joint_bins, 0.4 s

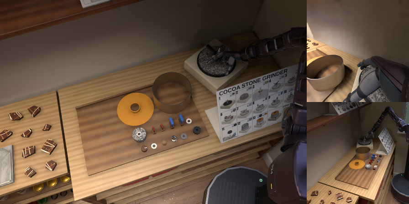R joints -3 134 -60 110 79 31 91, 360 -485 198, 42 49 -76, 76 -66 0, 81, tips 13 -9 104, 20 87 105, 5 88 106, -9 34 55, -18 33 50. Torso joints 632. Base. Camera 428 248 1156, 18 -44 -88, -96 -25 -7

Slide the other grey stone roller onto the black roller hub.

129 128 126 128 127 130 128 255 128 128 128 128 128 128 128 128 128 128 128 128 128 128 128 128 156 149 164
